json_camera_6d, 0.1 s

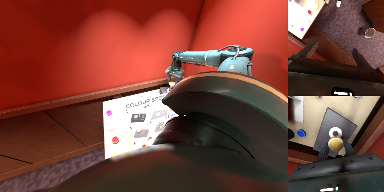R 221 -99 748, 3 72 69, -78 -42 46, 46. L -417 31 103, 0 72 70, -64 53 -55, 110. Base. Head -50 44. Camera 585, 0 -72 -70
{"right": {"position": [0.221, -0.099, 0.748], "rotation": [-0.624, 0.553, -0.552, -0.781, -0.417, 0.465], "gripper": 0.046}, "left": {"position": [-0.417, 0.031, 0.103], "rotation": [0.766, 0.449, -0.461, -0.643, 0.534, -0.549], "gripper": 0.110}, "base": [0.000, 0.000, 0.000], "head": [-0.872, 0.772]}

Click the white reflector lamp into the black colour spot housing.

{"right": {"position": [0.218, -0.095, 0.749], "rotation": [-0.624, 0.553, -0.552, -0.781, -0.417, 0.465], "gripper": 0.036}, "left": {"position": [-0.417, 0.032, 0.104], "rotation": [0.766, 0.448, -0.461, -0.643, 0.534, -0.549], "gripper": 0.110}, "base": [0.000, 0.000, 0.000], "head": [-0.872, 0.771]}
